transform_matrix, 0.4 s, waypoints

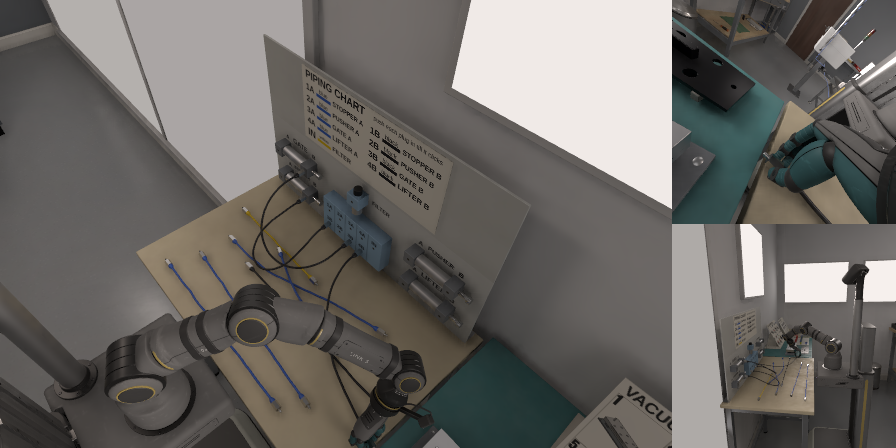R 356 -343 16, 7 -10 -99, -98 19 -9, 9, tips 13 29 104, 17 50 105, 4 50 105. Base. Camera 106 -515 1058, 43 49 -75, 76 -65 1
matrix: -0.202 -0.977 0.066 0.356 -0.976 0.195 -0.101 -0.343 0.086 -0.085 -0.993 0.016; gripper: 0.009; thumb: 0.013 0.029 0.104; index: 0.017 0.050 0.105; middle: 0.004 0.050 0.105
base: 0.000 0.000 0.000

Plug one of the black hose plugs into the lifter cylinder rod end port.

matrix: -0.202 -0.977 0.066 0.357 -0.976 0.195 -0.101 -0.343 0.086 -0.085 -0.993 0.027; gripper: 0.000; thumb: 0.014 0.041 0.100; index: 0.017 0.043 0.103; middle: 0.004 0.047 0.103
